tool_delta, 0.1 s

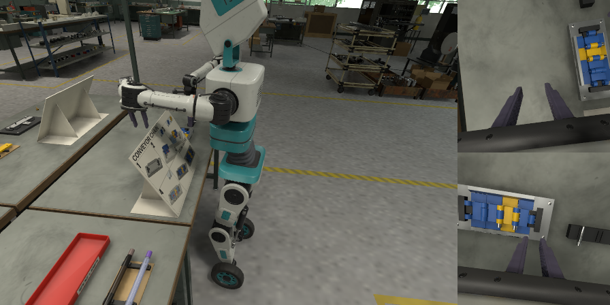R -195 666 1323, 0 100 -1, 9 1 100, 26. L -447 622 1193, 2 96 27, 100 0 -9, 51. Base. Camera 736, 3 55 84, 100 -5 0

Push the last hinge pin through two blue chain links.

R495557502499500500500 L500500500500500500500 B500500500
